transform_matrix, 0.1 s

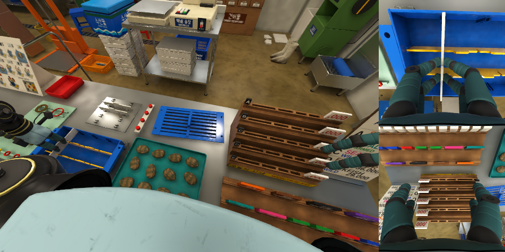R 283 -312 313, 0 0 -100, 0 100 0, 112, tips 19 -66 131, 19 66 131, -19 66 131, -19 -66 131. L 197 617 68, 0 -1 -100, 1 -100 1, 0, tips 19 8 130, 19 -7 131, -19 -7 131, -19 7 131. Base. Camera 124 18 568, 52 14 -84, 25 -97 0
right matrix: -1.000 0.000 -0.002 0.283 0.000 1.000 -0.001 -0.312 0.002 -0.001 -1.000 0.313; gripper: 0.112; thumb: 0.019 -0.066 0.131; index: 0.019 0.066 0.131; middle: -0.019 0.066 0.131; ring: -0.019 -0.066 0.131
left matrix: 1.000 0.013 -0.002 0.197 0.013 -1.000 -0.008 0.617 -0.003 0.008 -1.000 0.068; gripper: 0.000; thumb: 0.019 0.008 0.130; index: 0.019 -0.007 0.131; middle: -0.019 -0.007 0.131; ring: -0.019 0.007 0.131
base: 0.000 0.000 0.000

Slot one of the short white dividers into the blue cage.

right matrix: -1.000 0.000 -0.001 0.283 0.000 1.000 -0.001 -0.312 0.001 -0.001 -1.000 0.313
left matrix: 1.000 0.013 -0.003 0.196 0.013 -1.000 -0.008 0.617 -0.003 0.007 -1.000 0.061; thumb: 0.019 -0.003 0.125; index: 0.019 0.012 0.121; middle: -0.019 0.011 0.120; ring: -0.019 -0.012 0.121
